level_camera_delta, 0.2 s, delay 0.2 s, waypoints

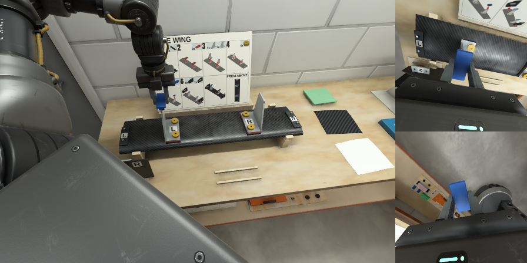R 669 619 4, 0 100 0, -35 0 -94, 31. L -127 448 489, 0 100 0, 99 0 12, 31. Base. Head 36 52. Camera 685, 0 79 62, 100 0 0

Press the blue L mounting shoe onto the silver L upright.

R500501500500501500470 L496506501500499500469 B500500500
